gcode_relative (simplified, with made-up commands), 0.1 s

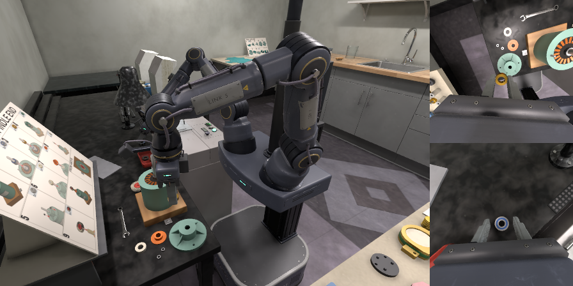R 455 -500 795, 43 -33 -84, -60 -80 0, 51. L 501 197 973, 0 0 -100, -35 -94 0, 25. Base. Camera 609 622 1366, -41 -77 -49, -88 48 0

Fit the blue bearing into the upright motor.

T1 G91 G1 X-0.2 Y0.2 Z-4.7
T2 G91 G1 X0.0 Y0.0 Z0.0 A0.0 B0.0 C0.0 S0.0
